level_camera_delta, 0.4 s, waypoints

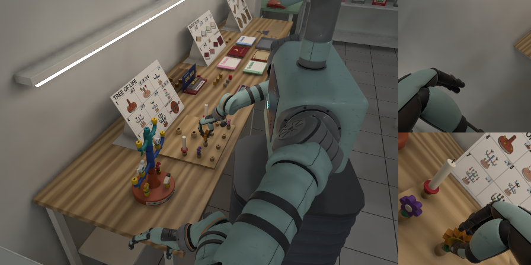R 34 843 1113, 0 100 0, -93 0 36, 7, tips 13 29 104, 18 49 106, 3 49 105. L -119 719 460, -42 91 5, 90 42 -10, 81, tips 13 10 103, 18 -89 104, 3 -90 105. Base. Camera 925, 0 60 80, 100 0 0

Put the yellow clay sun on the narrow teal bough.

R500486500500500500493t501513495i499491497m500495498 L500500500 B501500500
